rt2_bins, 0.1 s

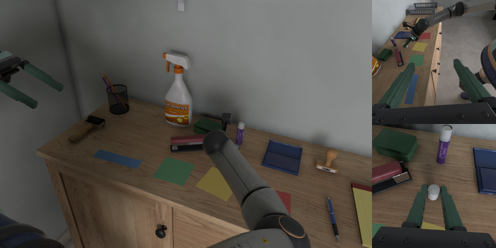R 681 -190 25, 74 4 -68, 4 -100 -1, 26. L 386 183 284, 15 -87 -46, -98 -18 2, 80. Camera 2 -346 576, 77 34 -54, 42 -91 1

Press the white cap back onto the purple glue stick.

0 128 128 128 128 128 128 255 128 128 128 128 128 128 0
